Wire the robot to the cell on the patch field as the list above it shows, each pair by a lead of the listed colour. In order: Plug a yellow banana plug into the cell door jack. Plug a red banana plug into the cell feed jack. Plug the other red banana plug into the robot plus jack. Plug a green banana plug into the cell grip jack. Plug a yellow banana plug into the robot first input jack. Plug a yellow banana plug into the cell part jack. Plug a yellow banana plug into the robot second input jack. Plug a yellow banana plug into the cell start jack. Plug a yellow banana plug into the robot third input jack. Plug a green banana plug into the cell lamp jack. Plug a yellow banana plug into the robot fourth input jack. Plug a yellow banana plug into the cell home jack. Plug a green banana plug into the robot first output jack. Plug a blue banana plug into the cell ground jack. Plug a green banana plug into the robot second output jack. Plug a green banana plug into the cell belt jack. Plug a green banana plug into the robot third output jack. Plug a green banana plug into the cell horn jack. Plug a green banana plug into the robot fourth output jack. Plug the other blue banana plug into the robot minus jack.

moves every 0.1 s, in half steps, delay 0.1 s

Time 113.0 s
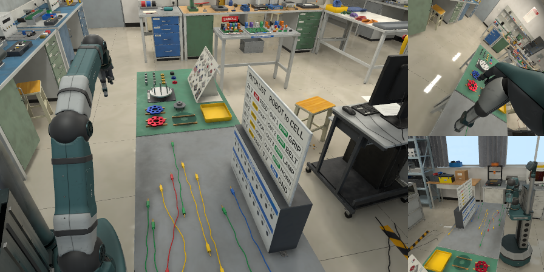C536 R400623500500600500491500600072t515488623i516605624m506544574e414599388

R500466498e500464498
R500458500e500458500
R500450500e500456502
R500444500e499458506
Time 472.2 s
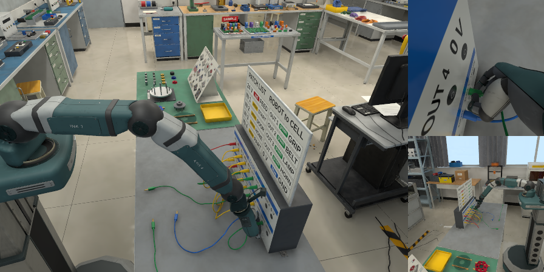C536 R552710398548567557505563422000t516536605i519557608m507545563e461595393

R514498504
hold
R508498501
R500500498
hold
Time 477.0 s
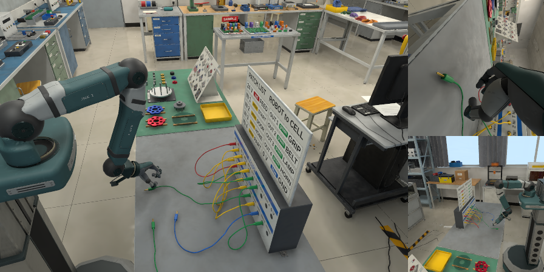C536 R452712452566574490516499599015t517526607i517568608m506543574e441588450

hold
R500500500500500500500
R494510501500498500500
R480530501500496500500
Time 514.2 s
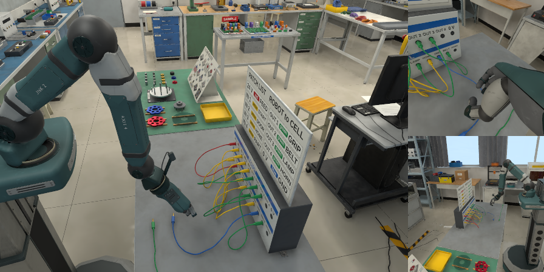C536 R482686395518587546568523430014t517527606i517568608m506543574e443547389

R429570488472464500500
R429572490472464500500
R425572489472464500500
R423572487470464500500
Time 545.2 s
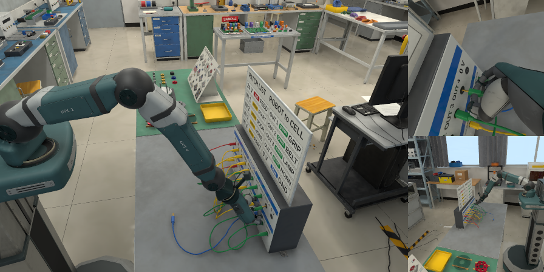C536 R549688397563554556516562423002t517534607i520557608m506545562e457573393

R506488501500498528500
R506488501500500526500
R506490501501500522500
R504494501
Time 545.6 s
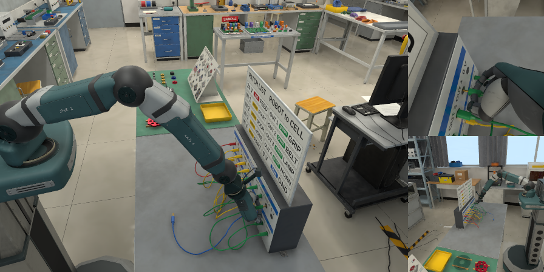C536 R549687397552564556505564423002t517534607i520557608m506545562e457572393

hold
hold
hold
R508496501t503516492i502484490
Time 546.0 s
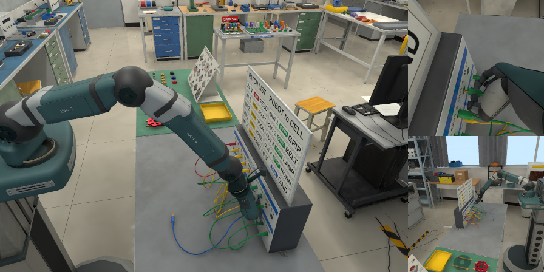C536 R549686397550566556502564423001t517535606i520556608m506545562e457573393

R514496504500500498500t503517491i502484489
R518496505501500496500
R519496505t504517490
R518496505
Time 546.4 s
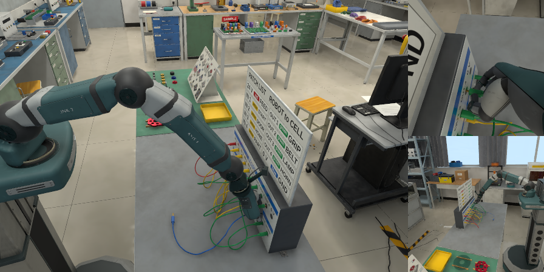C536 R551686398551565556503564423001t517535606i519557608m506545562e457574394

R519494507500500498500
R519494505
R520494501
R518496501
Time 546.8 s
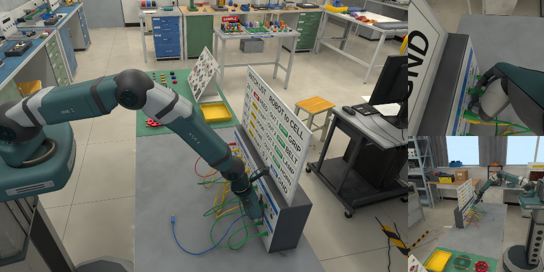C536 R552686398551565556503564423001t516535606i518557608m506545562e458575394

R514498502
R514498504
R515498506
R516496504t505516492i504482488
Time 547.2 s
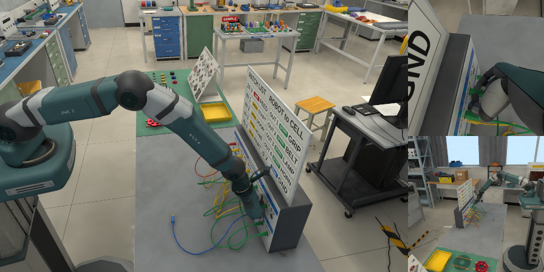C536 R552686398551565556503564423001t516535606i518558608m506545562e458575394

hold
R512498502t504516491i504482489
R506500501
R504500501
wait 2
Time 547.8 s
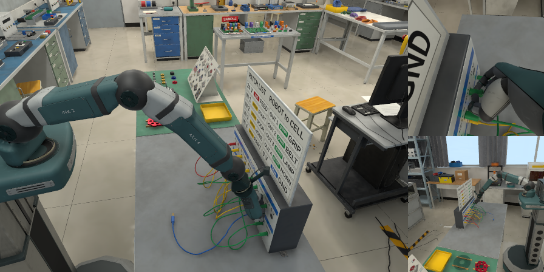C536 R552686398551565556503564423001t516535606i518558609m506545562e458575394

Rt503513493i503486492
Rt501505498i501495498
Rt500499500i500501500
Rt500496502i500503500
Rt500494502i499505500
Rt500490500i499511499m500499505
Rt501494501i499509499m500498507
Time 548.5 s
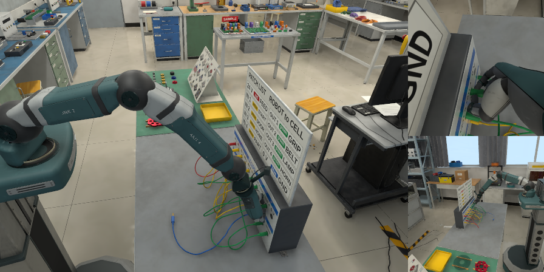C536 R553687399551565556504564423008t516530608i518562609m506545562e458575394

Rt501497499i499505499m500499508
R496498497m500500507
R485484492501502496500i500499500m500500503
R470468483499502494500m500500505
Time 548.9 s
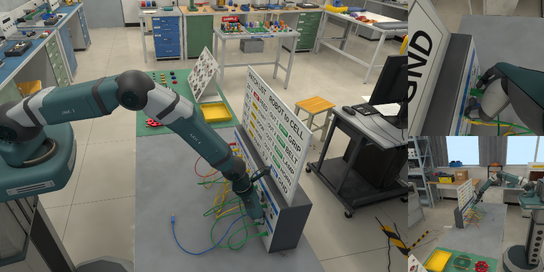C536 R552686398551565556504564423015t517526607i517569608m506544571e457573393

R442462479495494493500m500500503
R418468478489486494500m500500502
R397482483484476496500
R384492489480468499500
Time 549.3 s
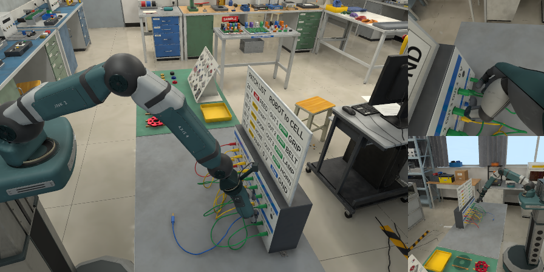C536 R539679394551565556511560421015t517526606i517568608m506543575e451559391

R382500495476462500500
R387508500474458500500
R400524506474456498500
R410542509472454498500
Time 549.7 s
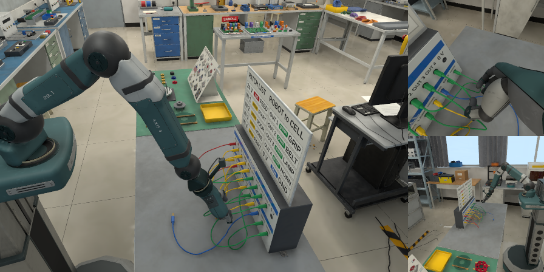C536 R515680393537574556534546418015t517526606i517568608m506543575e445551390

R416556510470452496500
R420562508470452496500
R420566508470454496500
R422568511470454496500
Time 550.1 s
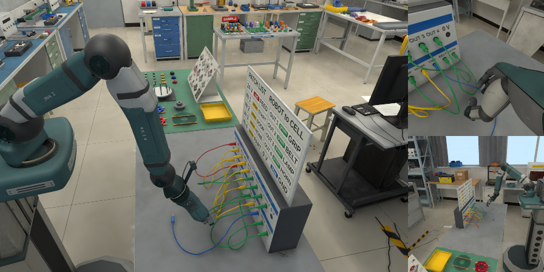C536 R498692394521584549562528426015t517526606i517568608m506543575e449556389

R421570513469452493500
R423570513469452493500
R425566513468454495500
R430560512470456496500
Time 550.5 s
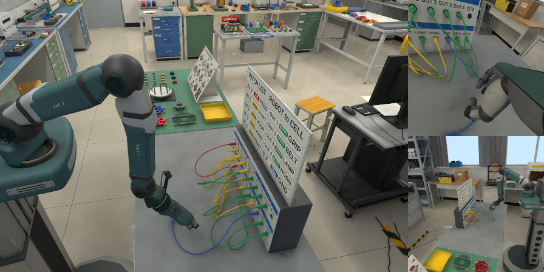C536 R481706395511593534584510447015t517526606i517568608m506543575e455569390

R442550510474464496500
R461538506481474495500
R481520503490486497500
hold
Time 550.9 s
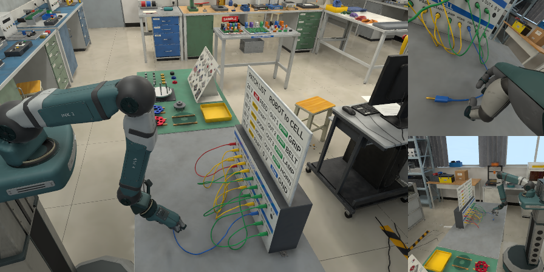C536 R471716396507598520594500467015t517526606i517568608m506543575e459580391

hold
R500500500
R499502504
R497512522502496500500t501503499i501497499m500500499
R496522540502490500500t500501500i500499500
